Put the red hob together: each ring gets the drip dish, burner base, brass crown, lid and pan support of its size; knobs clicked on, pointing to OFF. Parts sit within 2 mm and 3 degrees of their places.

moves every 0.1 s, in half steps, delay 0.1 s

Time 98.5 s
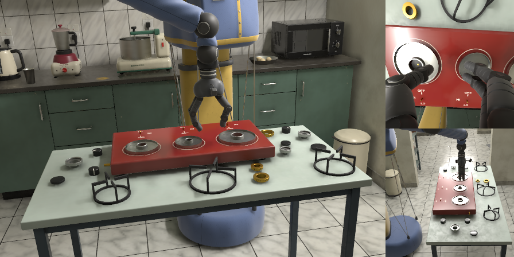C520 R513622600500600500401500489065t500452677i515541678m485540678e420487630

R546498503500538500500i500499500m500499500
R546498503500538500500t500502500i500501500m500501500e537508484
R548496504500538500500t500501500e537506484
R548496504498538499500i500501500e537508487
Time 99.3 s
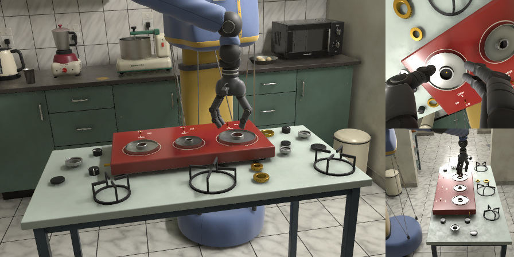C520 R533622599500600501411500545062t500457677i515541678m485541678e436491623

R551496503500540500500
R549494502498538499500
R546496503498538499500
R545498505499538502500
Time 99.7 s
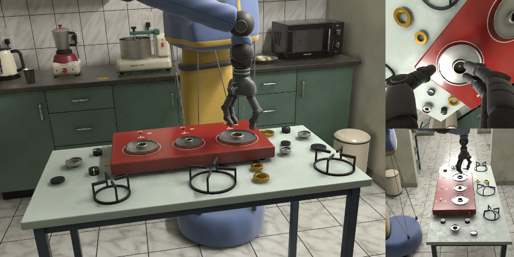C520 R543621599501600500427500569062t500457677i515541678m485541678e444494620

R548498504500538500500
R551496503500538500500e546510491
R547496501500540500500
R549496502500538500500
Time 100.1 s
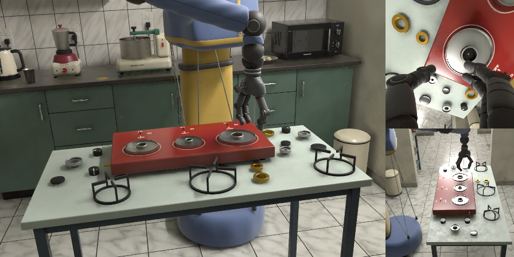C520 R553621599500600501450499587062t500457677i515541678m485541678e453496618

R545502505500538500500
R549496502498538499500
R549496502498538499500
R548496504499540502500e549508495
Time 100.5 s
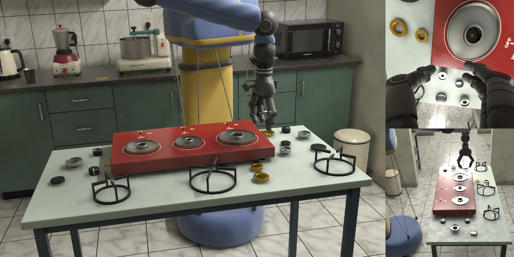C520 R562622599500600501473499596062t500457677i515541678m485541678e462499616

R548496504499540502500e556486495
R548498504500538500500e551482494
R547498501500538500500
R545506502500538500500
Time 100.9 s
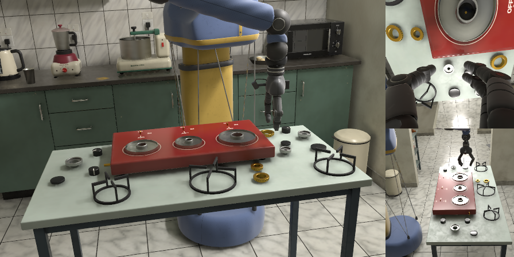C520 R573622599500600501506499600062t500457677i515541678m485541678e473497615

R542510498498538499500
R537526504500536500500
R528534504500526500500
R517540503498512499500
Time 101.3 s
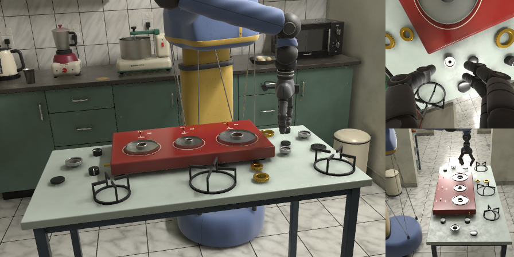C520 R582626598500600501532499595062t500457677i515541678m485542678e481502615

R509544505
R504542505
R500538504e510522503
R498536503
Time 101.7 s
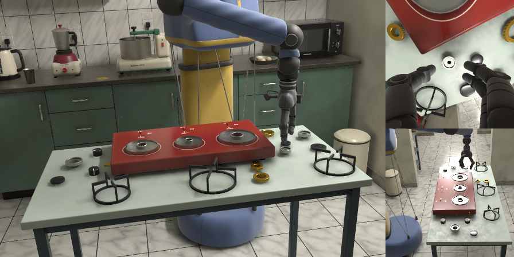C520 R583635599500600501535499594062t500457677i515541678m485542678e484508615

R501528503
R500522504
R501512503
R501506503
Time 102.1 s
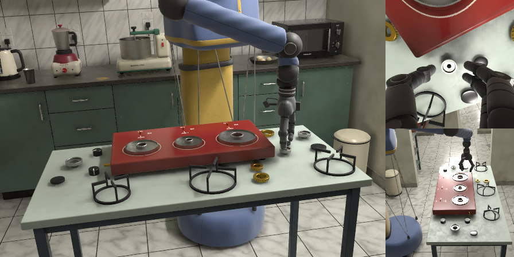C520 R583642599500600501535499594062t500457677i515541678m485542678e485512616

hold
hold
hold
R502502501
R501508498
